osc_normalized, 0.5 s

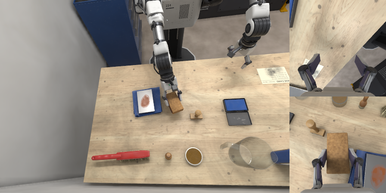R 800 -77 78, 55 19 -81, 34 -94 0, 61. L 591 271 98, -1 0 -100, -87 -50 1, 96. Camera 1112 -129 804, -43 -12 -90, 0 99 -13

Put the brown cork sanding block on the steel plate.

[-0.151, -0.690, 0.057, 0.000, 0.005, -0.194, 0.04, 0.000, -0.002, 0.001, 0.000, 0.000, 0.000, -1.00]
